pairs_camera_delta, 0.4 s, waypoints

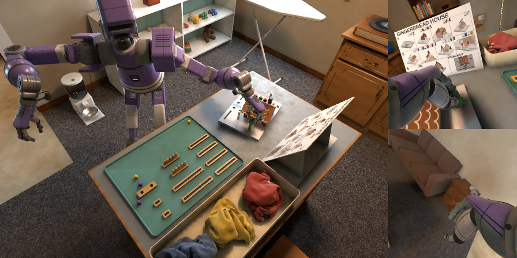R -690 23 1060, 1 65 76, -41 69 -59, 34, tips 15 22 125, 24 71 126, 6 71 125, -10 40 66. L 296 -39 1242, -10 81 57, -87 -35 34, 3, tips 15 -37 124, 24 -54 126, 6 -55 125, -11 -43 56. Base. Camera 1816, -1 -65 -76

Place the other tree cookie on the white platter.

R: position x=+0 y=+0 z=+0 grip=+1 thumb thumb_x=+0 thumb_y=+0 thumb_z=+0 index index_x=+0 index_y=+0 index_z=+0 middle middle_x=+0 middle_y=+0 middle_z=+0 ring ring_x=+0 ring_y=+0 ring_z=-1 | L: position x=+0 y=+1 z=+1 rotation rx=+0.0 ry=+0.0 rz=-0.1 grip=-3 thumb thumb_x=+2 thumb_y=-8 thumb_z=-2 index index_x=-2 index_y=+5 index_z=-2 middle middle_x=+0 middle_y=+3 middle_z=-1 ring ring_x=+0 ring_y=+0 ring_z=+0 | base forward=+0 left=+0 turn_left=+0.0
